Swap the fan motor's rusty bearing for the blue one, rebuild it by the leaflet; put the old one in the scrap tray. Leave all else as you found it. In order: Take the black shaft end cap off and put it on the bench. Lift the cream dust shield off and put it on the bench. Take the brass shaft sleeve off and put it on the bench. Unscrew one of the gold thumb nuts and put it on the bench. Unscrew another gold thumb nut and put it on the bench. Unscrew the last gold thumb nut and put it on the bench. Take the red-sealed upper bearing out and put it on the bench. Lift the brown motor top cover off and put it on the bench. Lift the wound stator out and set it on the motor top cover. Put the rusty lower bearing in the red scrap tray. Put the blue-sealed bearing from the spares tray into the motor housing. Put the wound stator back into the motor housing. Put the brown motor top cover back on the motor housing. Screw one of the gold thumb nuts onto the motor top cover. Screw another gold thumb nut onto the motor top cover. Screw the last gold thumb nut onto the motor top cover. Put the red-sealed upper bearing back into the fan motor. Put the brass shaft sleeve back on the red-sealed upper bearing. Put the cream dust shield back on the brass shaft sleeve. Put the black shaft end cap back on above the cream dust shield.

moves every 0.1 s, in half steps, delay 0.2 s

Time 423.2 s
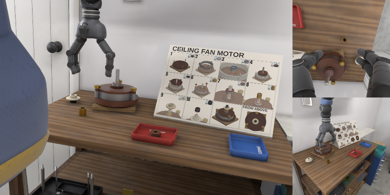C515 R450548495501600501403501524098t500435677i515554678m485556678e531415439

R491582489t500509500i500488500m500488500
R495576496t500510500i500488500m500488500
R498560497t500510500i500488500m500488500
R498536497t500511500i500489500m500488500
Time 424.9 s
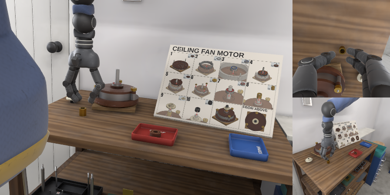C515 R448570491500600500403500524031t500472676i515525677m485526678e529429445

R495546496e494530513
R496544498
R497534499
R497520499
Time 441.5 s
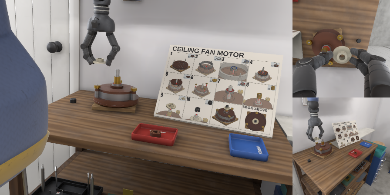C515 R458540529500600501403500524048t500465676i515535678m485536678e518416445

R556520497e531516493
R528522497e514518501
R506516499e503516505
R497508499e497512507
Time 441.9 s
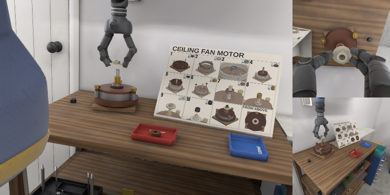C515 R473542528500600500403500524048t500465676i515535678m485536678e528416441

Re498506504
hold
hold
hold
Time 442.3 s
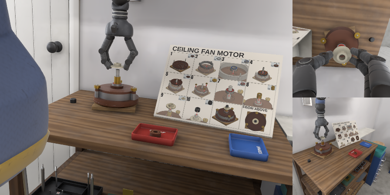C515 R474544528500600500403500524048t500465676i515535678m485536678e529417441

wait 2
R496498498
hold
R495498499
hold
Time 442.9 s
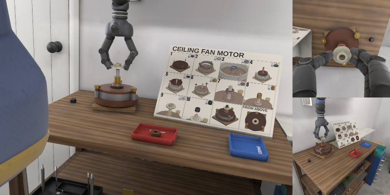C515 R474544528500600500403500524048t500465676i515535678m485536678e529417441

hold
hold
R498500497
R498504497
R499506498
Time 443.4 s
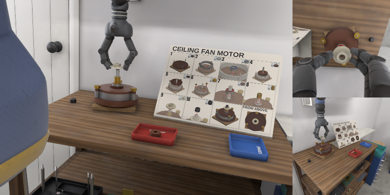C515 R473544528500600500403500524048t500465676i515535678m485536678e528417441

R499506498
R499508498
R498508497
R498508497
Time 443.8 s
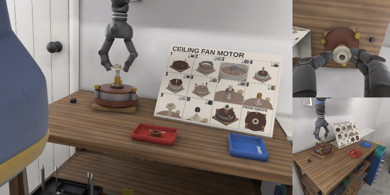C515 R473546528500600500403500524048t500465676i515535678m485536678e529419441

R497508499
R497508499
R496508498
R496508498
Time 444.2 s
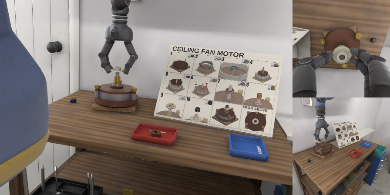C515 R474549528500600500403500524048t500465676i515535678m485536678e529420442

R496508498
R496508498
R499508498
R499506498
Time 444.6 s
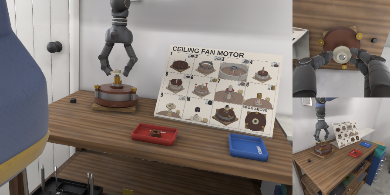C515 R473551528500600500403500524048t500465676i515535678m485536678e529422443

R497506499
R497508499
R497508499
R498506497
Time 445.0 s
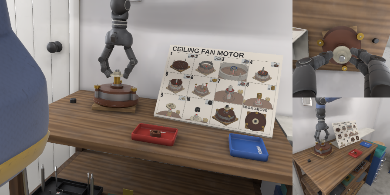C515 R474553528500600500403500524048t500465676i515535678m485536678e529423443

R498502497
hold
hold
R497498499
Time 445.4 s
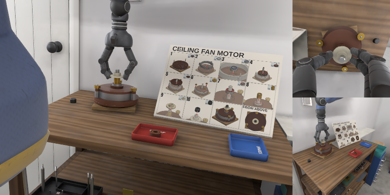C515 R474554528500600500403500524048t500465676i515535678m485535678e530424443

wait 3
Rt500507499i500494499m500494499
Rt500501500i500499500m500499500
Rt500499500i500501500m500501500
Rt500498500i500503500m500503500
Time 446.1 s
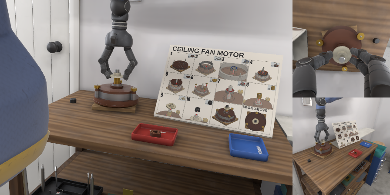C515 R474554528500600500403500524048t500465676i515535678m485536678e530424443

Rt500497500i500504500m500504500
Rt500493500i500507500m500506500
Rt500490500i500508500m500507500
Rt500493500m500506500
Rt500496500
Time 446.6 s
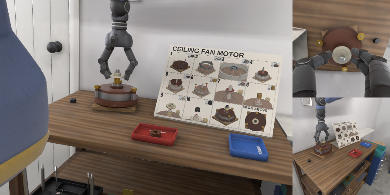C515 R474554528500600500403500524057t500460677i515539678m485540678e529424443

hold
R499488498
R497464499
R495442499t500507500i500493500m500493500
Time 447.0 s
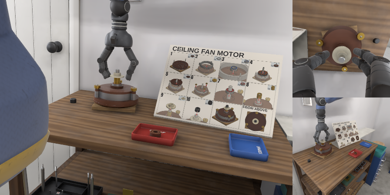C515 R474554528500600500403500524070t500453677i515545678m485545678e530423443

R487432498t500512500i500488500m500488500
R471442499t500512500i500488500m500488500e478474499
R440470501t500512500i500488500m500488500e457488514
R414502505t500503500i500498500m500498500e443510529
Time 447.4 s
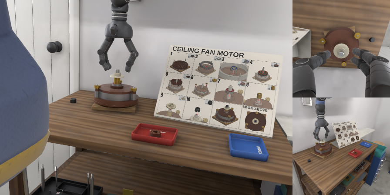C515 R473544528500600501403500524059t500459677i515540678m485540678e529418441

R404530506t500501500i500499500m500499500e439532539
R408550506t500502500i500499500m500499500e442542539
R416566504t500507498i500495499m500494499e446552539
R426576500t500501500i500501500m500499500e452558536
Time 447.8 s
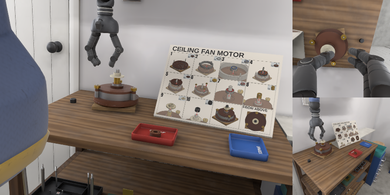C515 R454545529500600500403500524042t500467677i515532678m485532678e515421448

R427580499t500504499i500497499m500497499e453566535
R430578500t500499501i500500501m500500501e451564531
R437568500t500502500i500498500m500498500e451554527
R452552501t500506498i500495499m500495499
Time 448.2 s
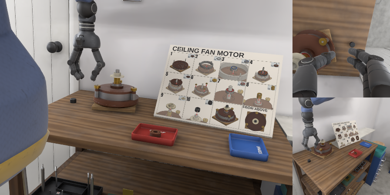C515 R438562530501600500403501524035t500472676i515530677m485529677e503433456

R468532501t500499500i500499500m500499500
R483516499m500501501
R492504498
Rt500498501
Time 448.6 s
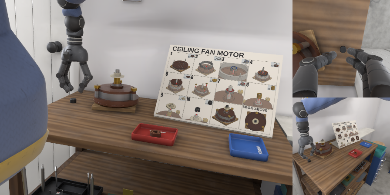C515 R429573530501600500403501524030t500474675i515527677m485526677e497439459

R499498498m500501500
hold
hold
hold
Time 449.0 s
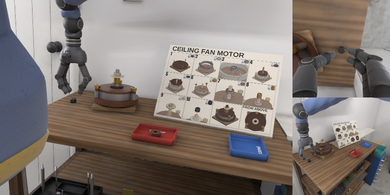C515 R428573530500600500403500524035t500470677i515528678m485528678e498440459

hold
hold
hold
R500498500
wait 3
R498516497
R500534496
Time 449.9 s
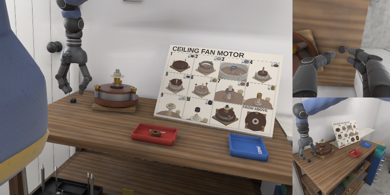C515 R429573530500600500403500524035t500470677i515528678m485528678e498440459

R501536497
R499526498
R498514497
R498510497
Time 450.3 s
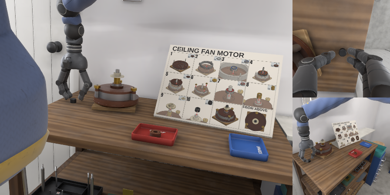C515 R429580530500600500403500524035t500470677i515528678m485528678e498445460

hold
hold
Rt500504500i500497501m500495500
Rt500505500i500496501m500494500
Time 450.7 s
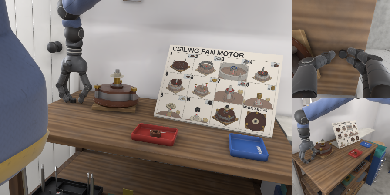C515 R429582530500600500403500524035t500470677i515528678m485528678e498446460

Rt500505500i500495500
Rt500505500i500494500m500494500
Rt500505500i500494500m500494500
Rt500505500i500494500m500494500
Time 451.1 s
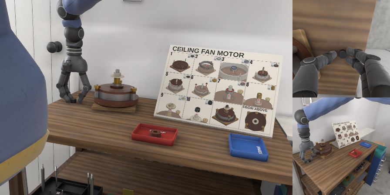C515 R429582530500600500403500524026t500475677i515524678m485523678e498446460

Rt500505500i500494500m500494500
Rt500500499i500499500m500498500
Rt500509496i500493497m500493497
R497500499t500517492i500487494m500487494
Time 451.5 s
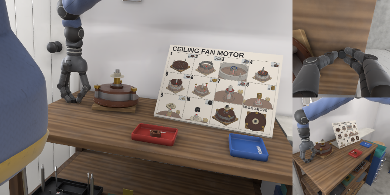C515 R429582530500600500403500524017t500479677i515519679m485518679e498446460

Rt500524489i500482492m500483492
Rt500522490
Rt500521491i500484494
hold
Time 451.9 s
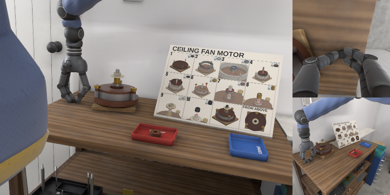C515 R429582530500600500403500524013t500481675i515517677m485516678e498446460

hold
hold
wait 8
R501476497e501488497
R505452497e505468492
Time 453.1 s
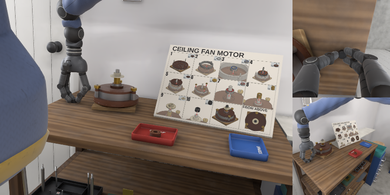C515 R429582530500600500403500524013t500481675i515517678m485516678e498446460

R521428497e520456486
R536414497e533450481
R546408498e535444477
R553408499e537444473
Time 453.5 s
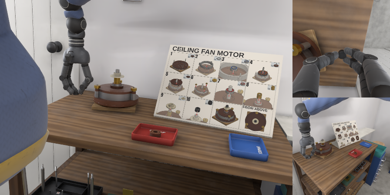C515 R434568529500600501403500524013t500481675i515517678m485516678e503436456

R560412495e543446470
R565418496e544452469
R571426495e544458469
R577436496e546464468
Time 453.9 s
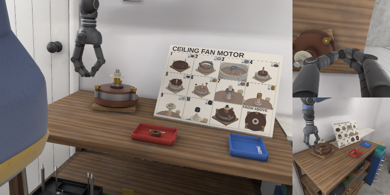C515 R447549529500600501403500524013t500481675i515517678m485516678e513422449

R584448496e549472469
R589466496e549484473
R574488495e542496480
R555504495500500500500e531506489
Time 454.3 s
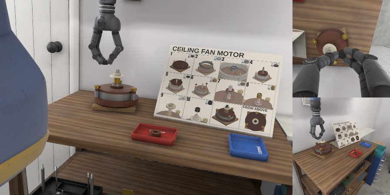C515 R464539528500600501403500524013t500481675i515517678m485516678e522416443

R526512496
R506514499
R496508498
hold
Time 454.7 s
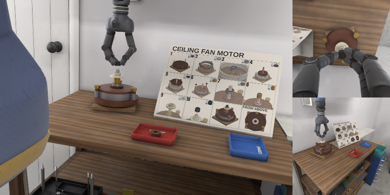C515 R474541528500600501403499524013t500481675i515517678m485516678e530416440

hold
hold
hold
hold
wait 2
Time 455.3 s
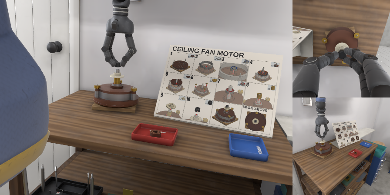C515 R474541528500600501403500524013t500481675i515517678m485516678e530416440

R497498499
R497502499
R496506498
R496508498
R499508498
R499508498
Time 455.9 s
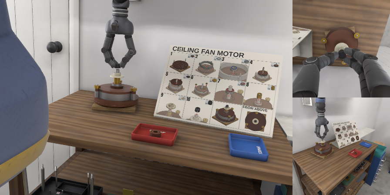C515 R474542528500600501403500524013t500481675i515517678m485516678e530417440

R498506497
R496506498
R496508498
R497508499
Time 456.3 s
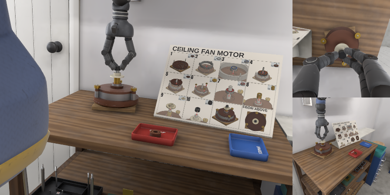C515 R474545528500600501403500524013t500481675i515517678m485516678e530419441

R497508499
R496508498
R498508497
R498510497
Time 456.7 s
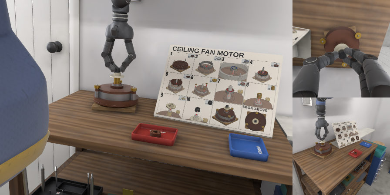C515 R474546528500600501403500524012t500481675i515517678m485516677e530420441

hold
hold
R497498499
hold
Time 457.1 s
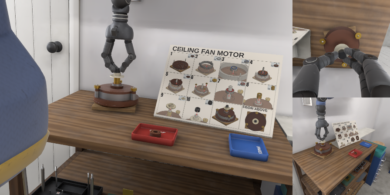C515 R474547528500600501403499524012t500481675i515517677m485516677e531420441

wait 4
R498500497t500511496i500491497m500491497
Rt500499500i500499500m500499500
Rt500499500i500501500m500501500
Rt500498500i500503500m500503500
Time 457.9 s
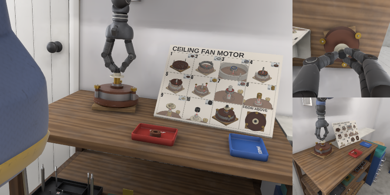C515 R474547528500600501403499524013t500481676i515517678m485516677e531420441

Rt500497500i500504500m500504500
Rt500492500i500509500m500510500
Rt500492500i500509500m500511500
Rt500495500m500508500
